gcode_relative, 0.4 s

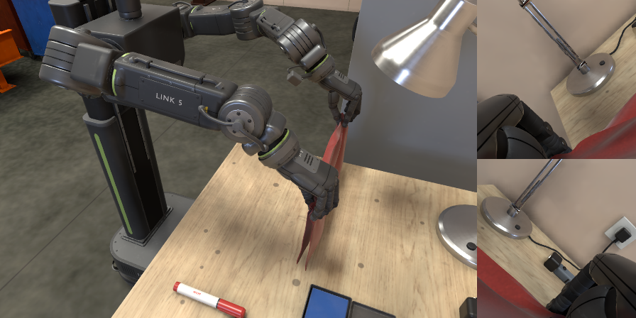R 680 -380 155, 14 0 -99, 99 3 14, 0, tips 11 31 105, 16 42 105, 4 42 105, -10 38 102, -23 40 92. L 677 -107 156, 14 1 -99, -99 -3 -14, 0, tips 13 -32 105, 18 -42 106, 4 -40 105, -11 -38 103, -23 -40 92. Camera 721 -781 569, -32 71 -63, 92 39 -3

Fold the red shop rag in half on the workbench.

T1 G91 G1 X-9.1 Y-0.3 Z-0.4 A0.2 B-0.4 C0.0 S0.0
T2 G91 G1 X-8.5 Y-1.9 Z-1.0 A-0.3 B-0.6 C0.0 S0.0
